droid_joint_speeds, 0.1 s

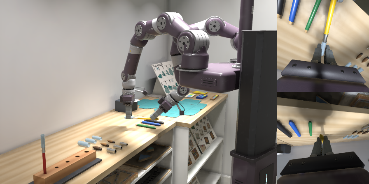R joints -41 63 31 97 0 -56 0, 394 94 940, 54 45 -71, -65 76 0, 10. L joints -1 59 29 68 0 24 42, 495 179 938, -1 0 -100, -64 76 1, 15. Torso joints 924. Base. Camera -739 1174 1396, 74 -64 -20, -65 -76 0

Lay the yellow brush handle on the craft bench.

[0.00, 0.00, 0.00, 0.00, 0.00, 0.00, 0.00, 1.00, 0.05, 0.07, -0.05, -0.09, 0.00, 0.08, -0.05, 0.89, 0.000, 0.000, 0.000, 0.00]
